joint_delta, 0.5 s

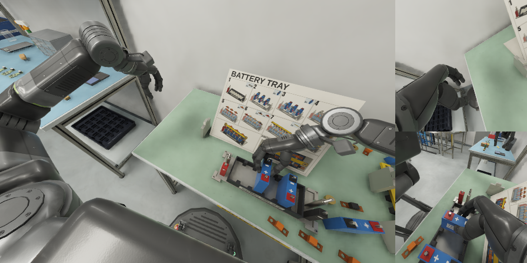R joints 97 52 -104 111 130 -60 -31, 326 -117 103, -46 1 -89, 10 99 -4, 21, tips 15 27 124, 22 63 125, 5 63 125, -10 43 56, -22 42 51. L joints 75 74 -51 118 71 -83 40, 456 340 216, 0 0 -100, -100 0 0, 36, tips 15 -21 124, 24 -72 125, 6 -72 126, -10 -40 66, -21 -39 59. Torso joints 264. Base. Head 20 48. Camera 97 27 526, 57 22 -79, 33 -94 -2

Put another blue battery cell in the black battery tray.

R506519494533466540533485t502536484i498479492m501483492r500500500l501499500 Lt500500500i500500501m500500500r500500500l501500500 B500500500
